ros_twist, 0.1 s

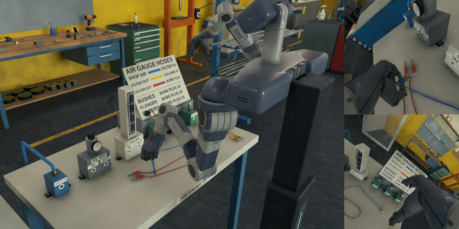R 459 -184 490, 0 0 -100, 100 0 0, 96, tips 15 -12 123, 21 106 124, 4 106 125, -13 107 122, -28 104 102. L 462 139 78, 8 -14 -99, 5 -99 14, 0, tips 18 -36 105, 18 -58 107, 6 -45 63, -10 -43 56, -22 -41 51. Base. Camera -366 933 850, 60 -68 -43, -74 -67 1

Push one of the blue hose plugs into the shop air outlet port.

right_twist: {linear: {x: -0.001, y: -0.005, z: 0.000}, angular: {x: 0.00, y: 0.00, z: 0.00}}
right_gripper: {position: 0.096}
right_thumb: {thumb_x: 0.000, thumb_y: 0.000, thumb_z: 0.000}
right_index: {index_x: 0.000, index_y: 0.000, index_z: 0.000}
right_middle: {middle_x: 0.000, middle_y: 0.000, middle_z: 0.000}
right_ring: {ring_x: 0.000, ring_y: 0.000, ring_z: 0.000}
right_little: {little_x: 0.000, little_y: 0.000, little_z: 0.000}
left_twist: {linear: {x: 0.026, y: 0.221, z: 0.037}, angular: {x: 0.00, y: 0.00, z: 0.00}}
left_gripper: {position: 0.000}
left_thumb: {thumb_x: 0.000, thumb_y: 0.000, thumb_z: 0.000}
left_index: {index_x: 0.000, index_y: 0.000, index_z: 0.000}
left_middle: {middle_x: 0.000, middle_y: 0.000, middle_z: 0.000}
left_ring: {ring_x: 0.000, ring_y: 0.000, ring_z: 0.000}
left_little: {little_x: 0.000, little_y: 0.000, little_z: 0.000}
cmd_vel: {linear: {x: 0.000, y: 0.000}, angular: {z: 0.00}}
